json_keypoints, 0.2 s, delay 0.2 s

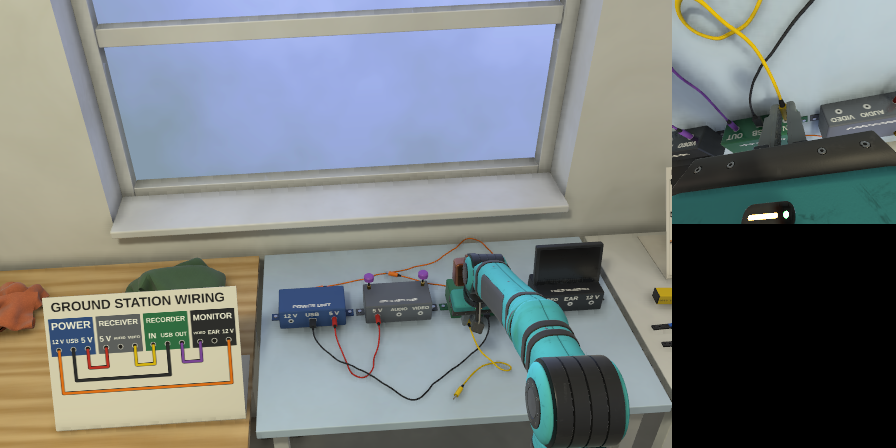R 627 286 76, 29 17 -94, -50 87 0, 9. Camera -576 39 1253, 72 36 -59, 42 -91 -3
{"arm": {"points": [591.9, 265.2, 189.4, 634.0, 273.1, 76.4, 619.4, 298.5, 76.5]}}

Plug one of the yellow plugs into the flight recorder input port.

{"arm": {"points": [624.1, 276.8, 150.8, 665.2, 287.5, 38.1, 655.9, 305.2, 38.2]}}
